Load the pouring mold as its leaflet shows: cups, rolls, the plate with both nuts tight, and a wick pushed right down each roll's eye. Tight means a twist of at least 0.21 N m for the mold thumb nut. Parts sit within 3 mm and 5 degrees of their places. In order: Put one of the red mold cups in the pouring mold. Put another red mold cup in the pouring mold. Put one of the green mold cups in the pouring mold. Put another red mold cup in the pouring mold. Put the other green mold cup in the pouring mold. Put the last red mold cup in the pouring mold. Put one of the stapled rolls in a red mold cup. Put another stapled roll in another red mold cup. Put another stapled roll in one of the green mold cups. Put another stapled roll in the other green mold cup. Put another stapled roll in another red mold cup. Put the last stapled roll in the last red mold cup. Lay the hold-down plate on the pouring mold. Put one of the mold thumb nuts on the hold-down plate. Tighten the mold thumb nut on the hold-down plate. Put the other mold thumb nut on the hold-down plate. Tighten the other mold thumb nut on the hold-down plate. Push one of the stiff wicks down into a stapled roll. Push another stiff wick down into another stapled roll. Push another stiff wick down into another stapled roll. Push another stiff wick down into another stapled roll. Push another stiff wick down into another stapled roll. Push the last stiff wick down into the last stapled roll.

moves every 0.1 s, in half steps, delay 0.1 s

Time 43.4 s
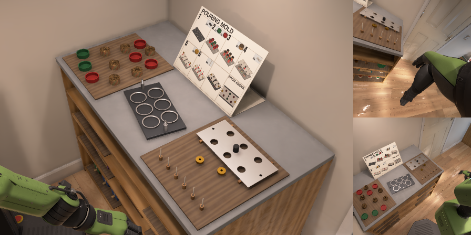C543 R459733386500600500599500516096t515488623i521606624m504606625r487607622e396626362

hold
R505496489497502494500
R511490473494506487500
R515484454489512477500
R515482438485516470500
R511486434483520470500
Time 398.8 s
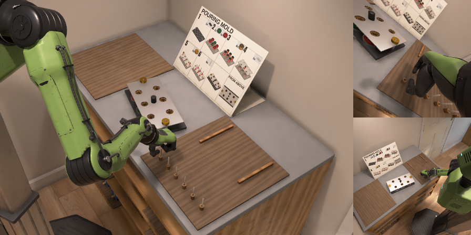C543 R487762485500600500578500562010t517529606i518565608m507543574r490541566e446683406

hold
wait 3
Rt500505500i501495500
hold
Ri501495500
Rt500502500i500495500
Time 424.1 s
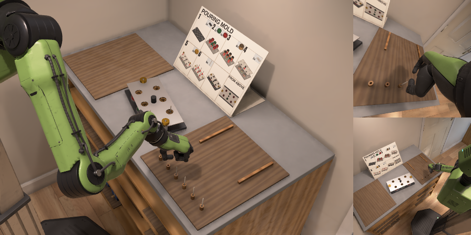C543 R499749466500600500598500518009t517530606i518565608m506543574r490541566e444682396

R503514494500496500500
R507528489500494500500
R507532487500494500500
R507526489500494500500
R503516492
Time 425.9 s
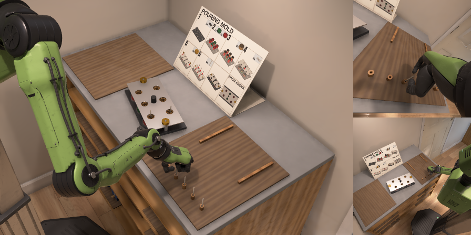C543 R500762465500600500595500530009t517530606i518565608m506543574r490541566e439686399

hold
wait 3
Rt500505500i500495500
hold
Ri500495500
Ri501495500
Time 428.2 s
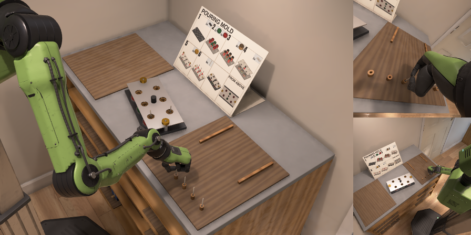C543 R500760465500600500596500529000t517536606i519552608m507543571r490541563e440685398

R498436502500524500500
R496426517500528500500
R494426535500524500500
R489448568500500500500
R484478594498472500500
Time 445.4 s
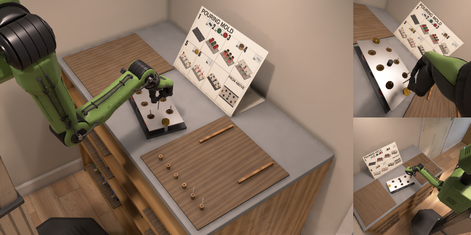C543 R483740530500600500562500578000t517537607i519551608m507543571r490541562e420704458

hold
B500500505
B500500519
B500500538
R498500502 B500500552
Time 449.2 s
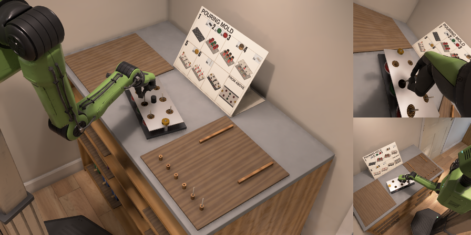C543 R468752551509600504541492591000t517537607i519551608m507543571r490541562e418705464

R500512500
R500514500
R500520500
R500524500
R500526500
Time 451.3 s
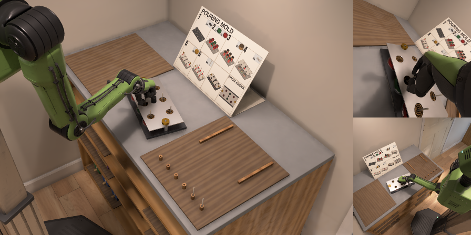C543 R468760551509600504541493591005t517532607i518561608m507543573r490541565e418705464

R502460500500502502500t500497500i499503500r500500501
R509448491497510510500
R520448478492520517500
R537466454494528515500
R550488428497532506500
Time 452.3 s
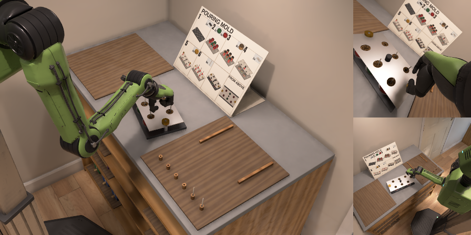C543 R485749526500600500574500568009t517530607i517564608m506543574r490541566e430705447

R561500415500534500500
R561500413498536500500
R561498413498538500500
R561498413500540500500
R557500417500540500500
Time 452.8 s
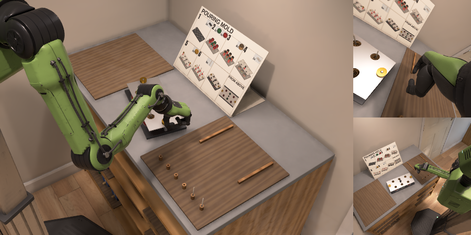C543 R501749503500600500592500540009t517530607i517564608m506543574r490541566e442699429

R549498430500536500500
R538498447500530500500
R521498472498516500500
R509498489498506500500
hold
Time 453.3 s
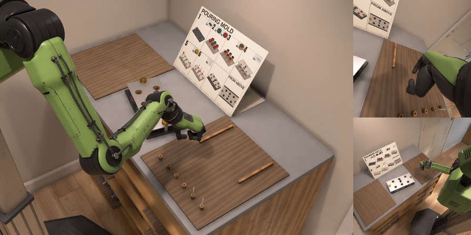C543 R510749489500600500599500515009t517530607i517564608m506543574r490541566e450692420

R500498500
hold
B500500491
B500500474
R500500498 B500500456
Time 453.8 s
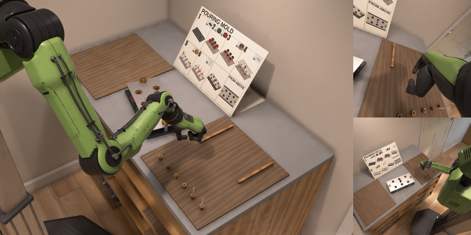C543 R511749487500600500599500513009t517530607i517564608m506543574r490541566e450692419

B500500443
R500500496 B500500436
B500500436
B500500442
B500500455
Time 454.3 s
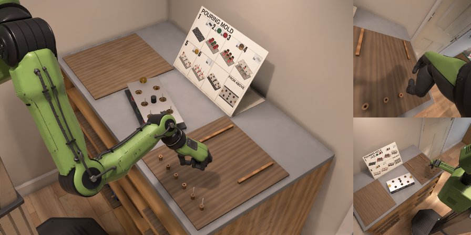C543 R514749456500600500600500492009t517530607i517564608m506543574r490541566e441692404

B500500472
hold
R500498504
hold
hold
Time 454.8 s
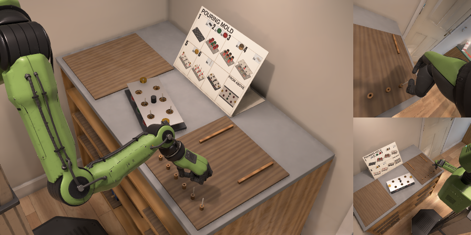C543 R513749446500600500599500485009t517530607i517564608m506543574r490541566e435692398

R500500500
hold
hold
R498514496500496500500
R493528491500492500500
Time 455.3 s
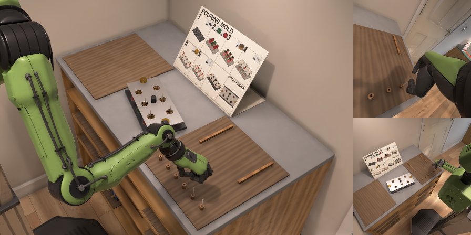C543 R513749447500600500599500485009t517530607i517564608m506543574r490541566e435692398

R491532489500492500500
R493528491500492500500
R497516494
R500506498
R500500500
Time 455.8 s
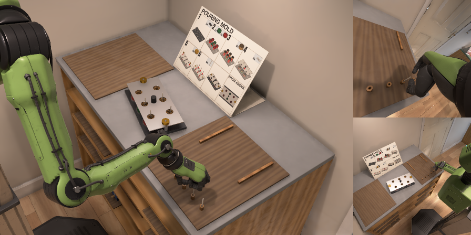C543 R512755444500600500600500492009t517530607i517564608m506543574r490541566e433692397

hold
hold
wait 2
R508512497
R513526494
R510532497500496500500
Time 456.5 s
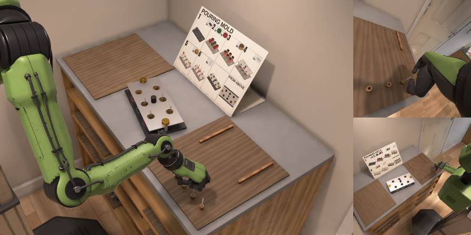C543 R512756444500600500600500492009t517530607i517564608m506543574r490541566e433692397

R506528499500492500500
R502516500
hold
hold
hold
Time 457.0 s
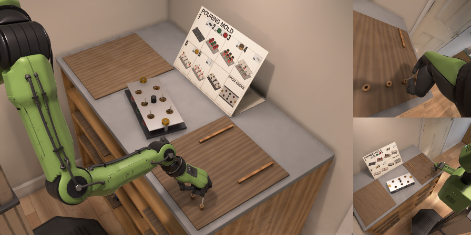C543 R514762444500600500600500495009t517530607i517564608m506543574r490541566e433694400

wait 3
Rt501505500i501494500
hold
hold
Rt500502500i501494500
Ri500494500
Rt499501500i500494500
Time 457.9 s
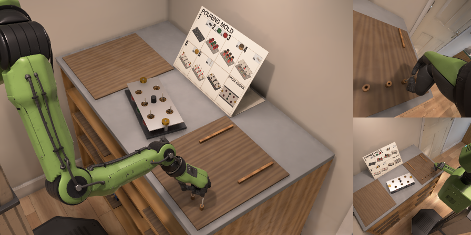C543 R514762444500600500600500495001t518535607i519558608m506543574r490541566e433694400

Rt500503499i501495499
Rt500503500i501497499
Rt500504500
Rt500500499i500498499r500500499
Rm500500498r500500498
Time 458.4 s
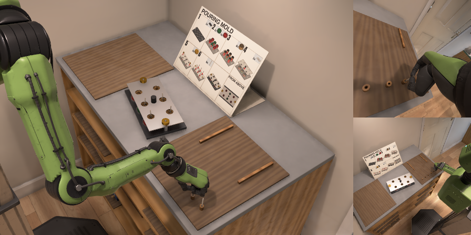C543 R514762444500600500600500495000t517537607i519552609m506543574r490541566e433694400

hold
Rt500502499i500497499m500500498r500500498
R500490500500502500500
R500472500500508500500
R498454500500514500500
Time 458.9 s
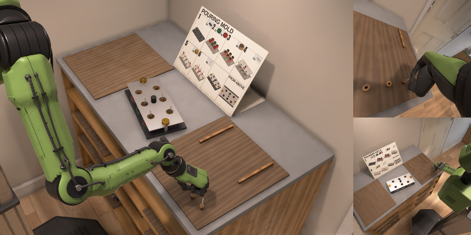C543 R514761444500600500600500494000t517536606i519551608m506543571r490541563e433693399

R498444500500518500500
R499434508500520500500
R498422520500520500500
R497432545500504500500
R494462573500476500500m500500499r500500499
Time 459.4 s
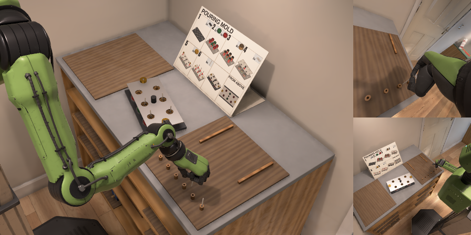C543 R513745445500600500598500478000t517536606i519551608m506543571r490541563e436691397

R490486596500458500500
R490496608500454500500
R488500610500454500500
R488500610500456500500
R488500610500460500500
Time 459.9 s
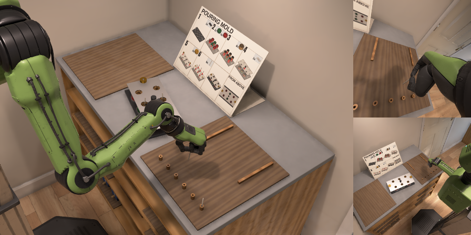C543 R511740469500600500599500511000t517536606i519551608m506543570r490541562e435699413

R488500612500462500500
R488500610500464500500
R488500610502466500500
R488500610502468500500
R488500610500468500500
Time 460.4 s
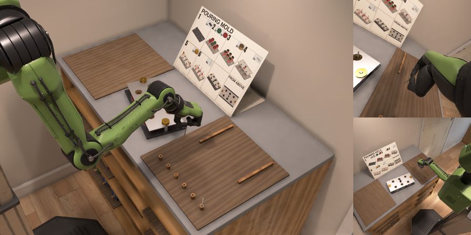C543 R508740498500600500590500544000t517536606i519551608m506543570r490541562e433703438

R488500610500468500500
R488500610500470500500
R488500610502470500500
R488498610502472500500
R489498598500476500500
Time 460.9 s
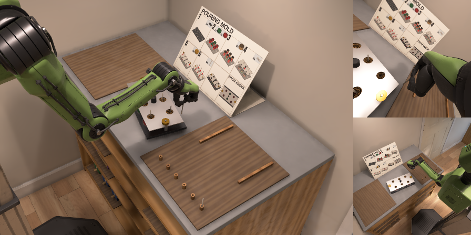C543 R506740527500600500573500568000t517536606i519551608m506543570r490541562e435699461

R491498580500482500500
R492500553502488500500
hold
hold
hold
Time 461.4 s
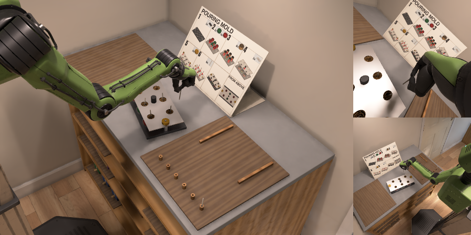C543 R504740545500600500562500578000t517536606i519551608m506543570r490541562e438693474

R500500500500500500500
R500500502 B500500501
B500500510
B500500527
R498500502 B500500546
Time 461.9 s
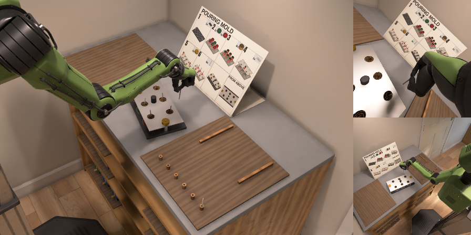C543 R503740546500600500562500579000t517536606i519551608m506543570r490541562e438693475

B500500558
R498500504 B500500562
B500500558
B500500547
B500500530
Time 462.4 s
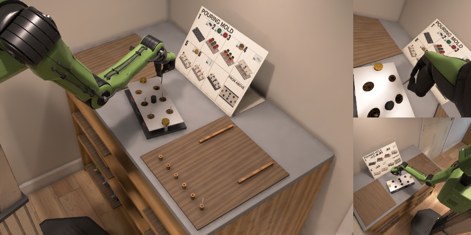C543 R483740571500600500545500589000t517536606i519551608m506543570r490541562e434693488

hold
R502500496
hold
hold
hold
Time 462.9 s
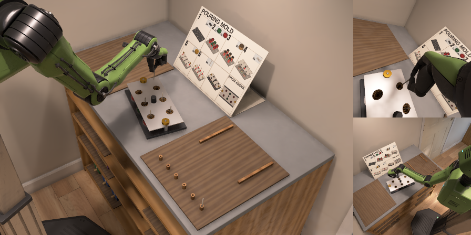C543 R477740576500600500540500592000t517536606i519551608m506543570r490541562e432694491

hold
R504522502506500495500
R508544503511500489500
R508548501511502491500
R506534501509502493500
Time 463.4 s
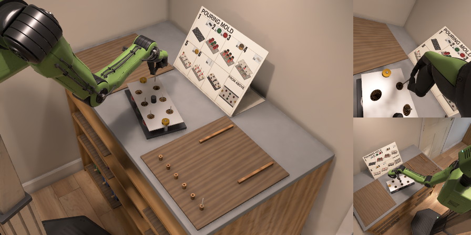C543 R478744577504600504540495592000t517536606i519551608m506543570r490541562e432694489

R502528500
R500526500
hold
R502504500
hold
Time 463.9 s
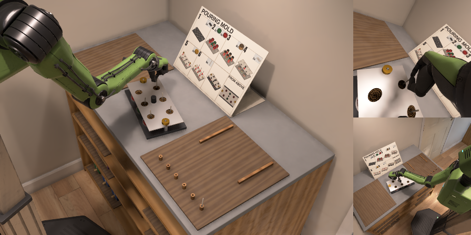C543 R479752577507599507541490591000t517536606i519551608m506543570r490541562e432695488

hold
hold
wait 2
R500500502498500502500
R501502506496500504500
hold
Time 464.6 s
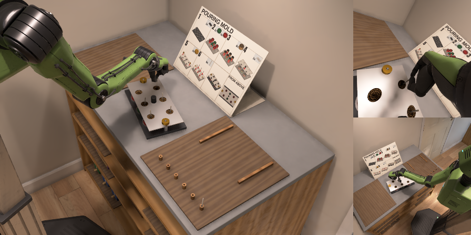C543 R479752577506600507541491591000t517536606i519551608m506543570r490541562e432695489

R500500502
hold
R500498498500500500500
R500500500
hold
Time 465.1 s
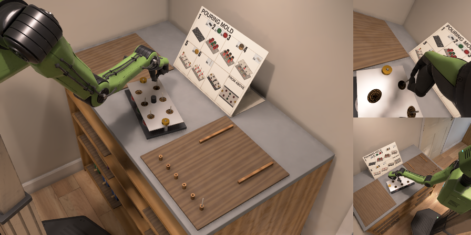C543 R479752578505600506541493591000t517536606i519551608m506543570r490541562e433694490

hold
hold
hold
R500500498502500498500
R498500496504500496500
R498500496504500498500
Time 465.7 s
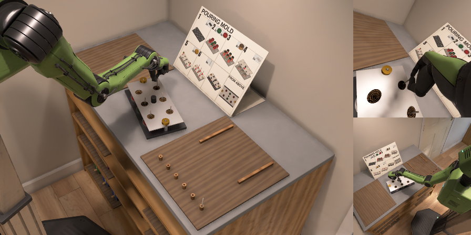C543 R480752578506600506541492591000t517536606i519551608m506543570r490541562e433694489

hold
hold
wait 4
R500502500
R498506500
R500510500
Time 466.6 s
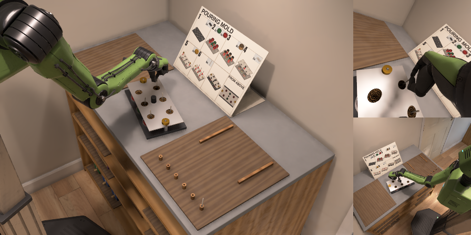C543 R479752577507599508541490591000t517536606i519551608m506543570r490541562e432695488

R500516500
R500520500
R500524500
R500524500
R500524500
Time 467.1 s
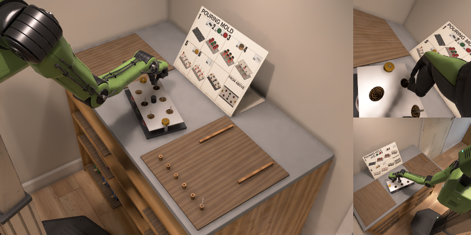C543 R479757577507599508541490591000t517536606i519551608m506543570r490541562e432694489

R500516500
hold
R500502498500500500500
hold
Rt501501500i500499499
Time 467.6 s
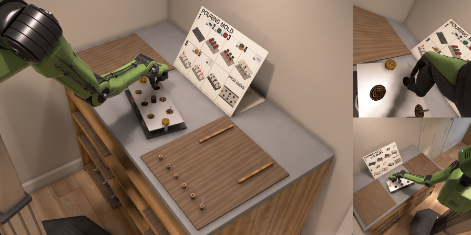C543 R479760577507599508541490591000t517536606i519551608m506543570r490541562e433694490

hold
Rt500499500i500501500
Rt500498500i500502501
Rt500496501i500504501
Rt500495500i499505500
Ri499509499m500500502r500500502
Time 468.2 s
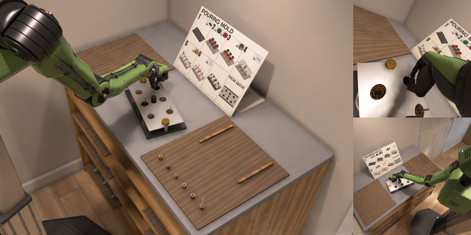C543 R479760577507599508541490591000t517534606i519553609m506543570r490541562e433694490

Rt500499500r500500503
Rt500501500m500500502
Rm500500502r500500502
R500496500
R500478500
